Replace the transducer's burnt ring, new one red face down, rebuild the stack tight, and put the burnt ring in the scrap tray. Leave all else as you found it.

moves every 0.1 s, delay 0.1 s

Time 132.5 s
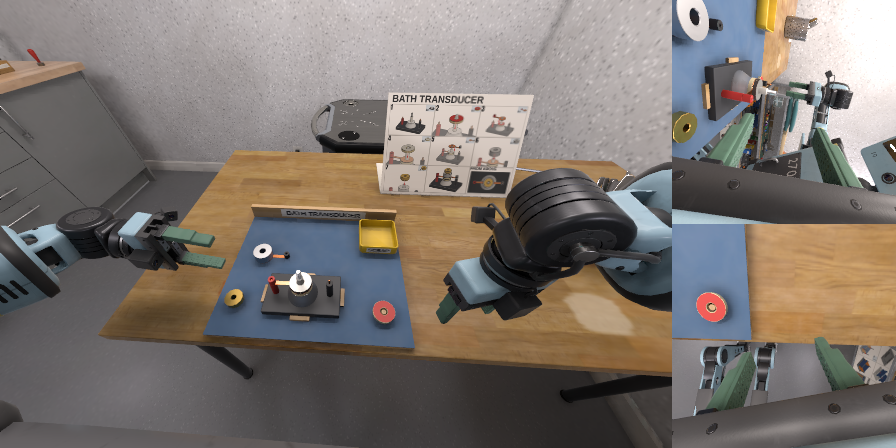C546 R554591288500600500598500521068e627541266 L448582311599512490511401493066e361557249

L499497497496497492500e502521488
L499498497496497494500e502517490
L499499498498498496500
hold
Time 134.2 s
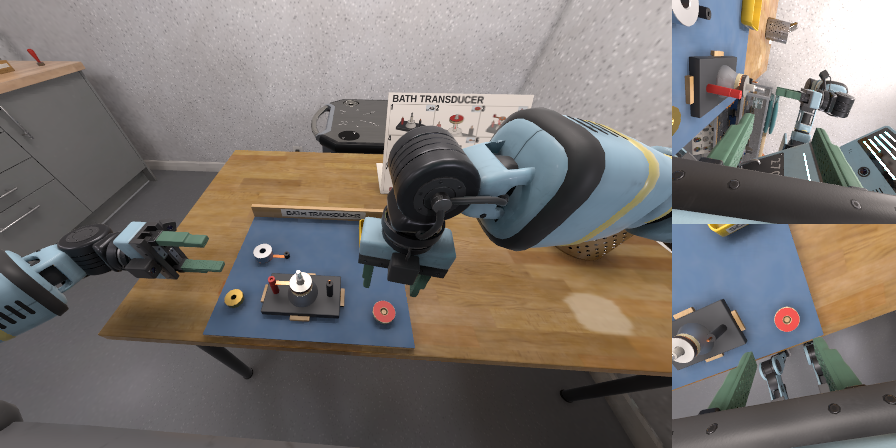C546 R521585297500600500597500476065e598535288 L448581309600500495500400499066e362567243

R459500512500516500500
R459500511500516500500
R460500511500515501497
R460499511501515501500
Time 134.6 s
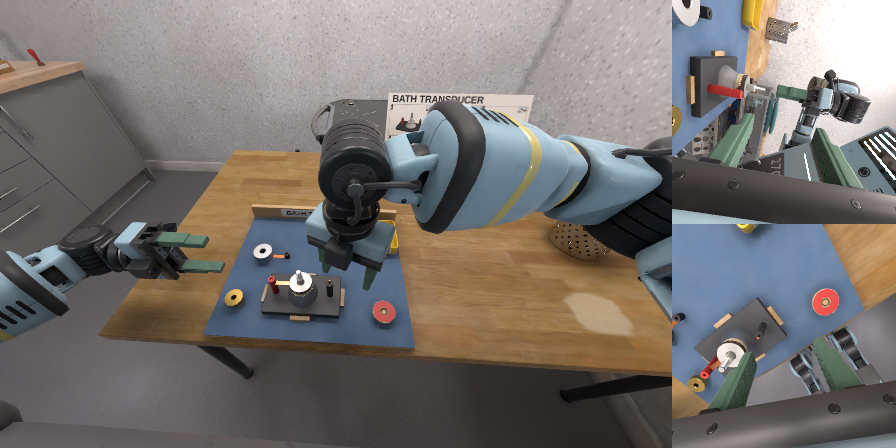C546 R504585302500600500589500454065e580535293 L448581309600500495500400500066e362568243

R461501510501515500500
R466509509501513500500
R473518508500510500500e475504500
R486525505500506501500e487509500
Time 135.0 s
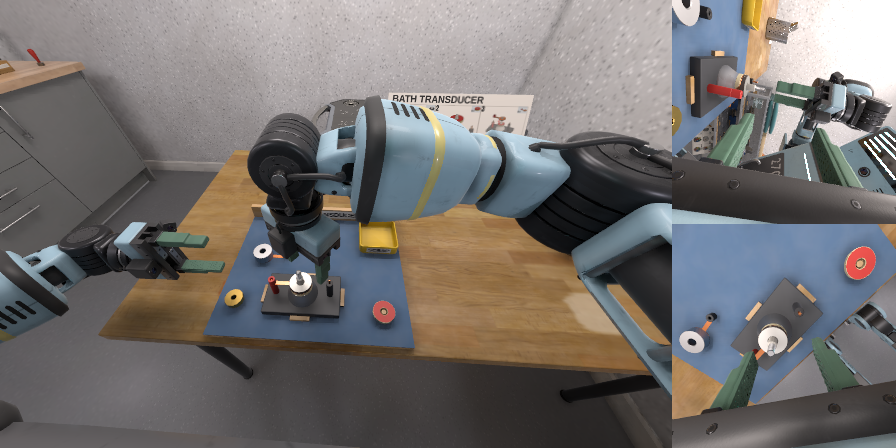C546 R487586306500600500576500435062e563535295 L447581309600500495500400500066e362568243

R495528501e495515501
R500524500
R501518500
R500508500
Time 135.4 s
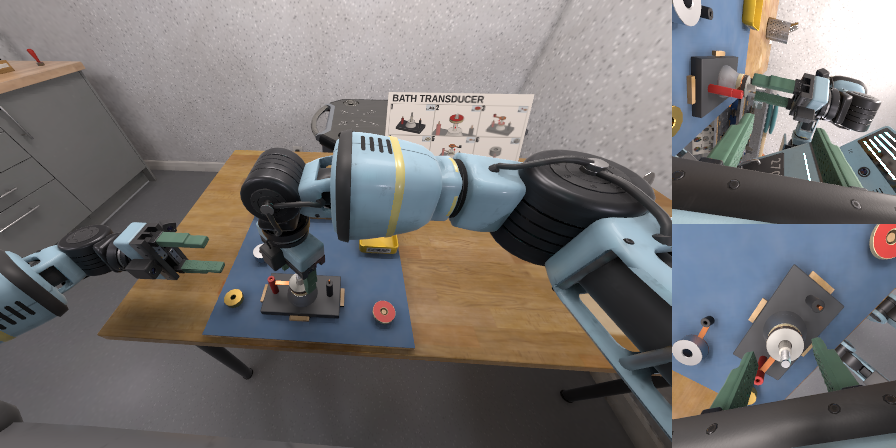C546 R477595307500600500572500431062e553538294 L442578309600500494500400500066e356565243

hold
R500500500
hold
R500500500500500500496
R501501500
